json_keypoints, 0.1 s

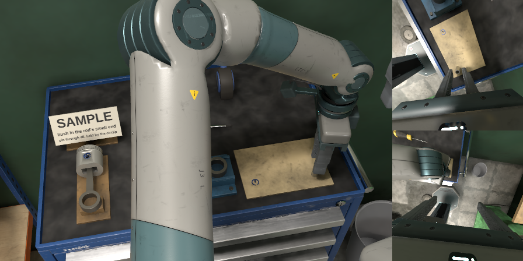R 401 -188 339, 0 0 -100, 0 -100 0, 128. L 497 -95 56, 0 0 -100, 97 -25 0, 30. Camera -2 209 817, 64 -7 -77, -16 -99 -4
{"right": {"points": [401.8, -188.3, 458.6, 401.6, -113.8, 338.9, 401.4, -261.8, 338.3]}, "left": {"points": [497.5, -94.6, 176.0, 521.1, -101.0, 55.9, 473.0, -88.7, 56.0]}}

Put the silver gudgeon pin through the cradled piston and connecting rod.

{"right": {"points": [401.3, -188.0, 458.7, 401.2, -113.7, 338.9, 401.1, -261.7, 338.5]}, "left": {"points": [496.4, -93.6, 173.5, 520.9, -100.8, 53.6, 472.9, -88.4, 53.3]}}
